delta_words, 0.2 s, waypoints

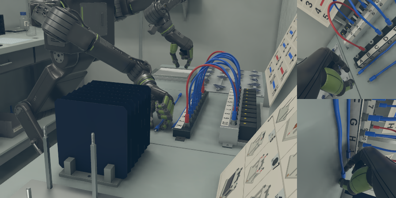R 34 379 923, -20 59 -78, 97 -1 -25, 8, tips 15 30 124, 15 63 125, 7 43 74, -10 40 66, -21 39 60. L 135 262 1258, 8 97 25, -95 0 30, 8, tips 14 -30 124, 15 -63 125, 7 -43 74, -10 -41 66, -21 -40 59. Base. Camera 391, 1 31 95, 100 -2 0

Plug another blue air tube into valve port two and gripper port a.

R left 1 down 2 away 1 tipaway 0 close 5t500505500i501495500m500500499r500500499l499500500 L right 0 tipaway 0 close 1t500500500i500500501m500500500l499500500 B500501500
